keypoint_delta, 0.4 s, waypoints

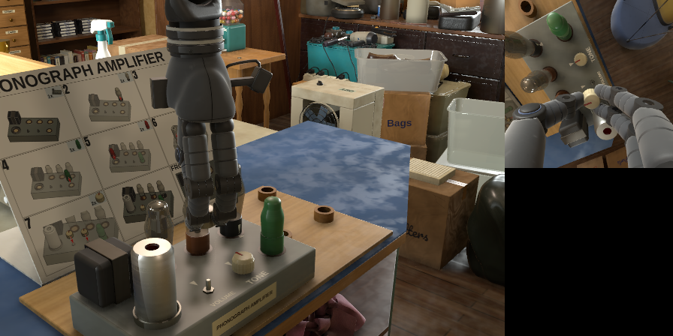R -57 293 617, 2 100 -3, 34 -3 -94, 11, tips 0 -17 175, 15 17 177, -15 17 178. Camera 458, 0 37 93, 100 0 0

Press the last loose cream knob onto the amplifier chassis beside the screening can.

R503557494503500488495500509t500526487i500478490m500476489
